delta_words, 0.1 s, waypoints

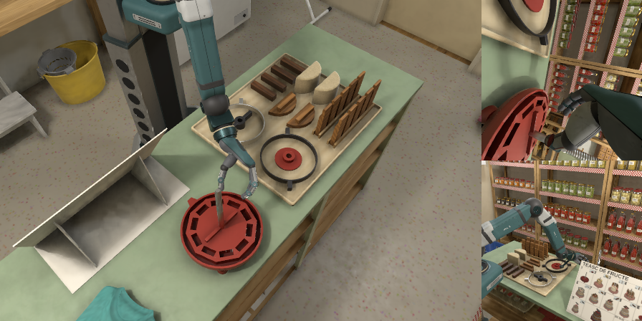R -22 870 495, -29 57 -77, 93 -1 -36, 52, tips 15 15 125, 21 82 126, 4 82 125. Base. Camera 992, 0 83 56, 100 0 0

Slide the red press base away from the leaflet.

R left 6 down 7 near 14 tipaway 1 tipright 1 close 8t500508499i500494499m500497499 B501500500
